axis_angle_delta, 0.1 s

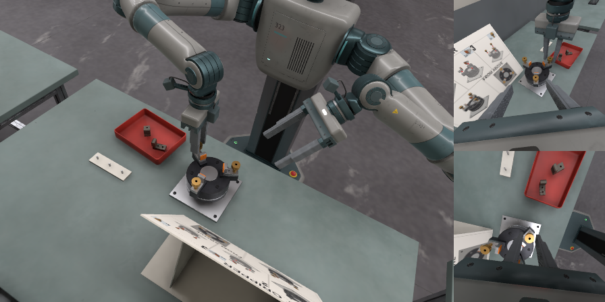R 593 -55 145, 0 0 -100, -99 -15 0, 33. L 547 149 234, 50 -52 -69, -72 -70 1, 90. Base. Camera 1063 237 805, -58 -25 -77, -52 84 12

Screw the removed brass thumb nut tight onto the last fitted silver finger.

right position: -0.1 0.0 0.0; rotation: 0.01 0.00 1.00 22.7
left position: 0.0 0.0 0.0
base: 0.0 0.0 0.0
